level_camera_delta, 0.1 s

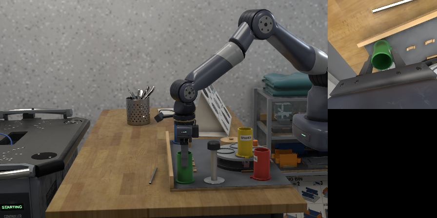R 55 452 1485, 0 100 0, 6 0 100, 52. Base. Camera 534, -1 19 98, 100 3 0

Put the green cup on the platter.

R500500500500500500497
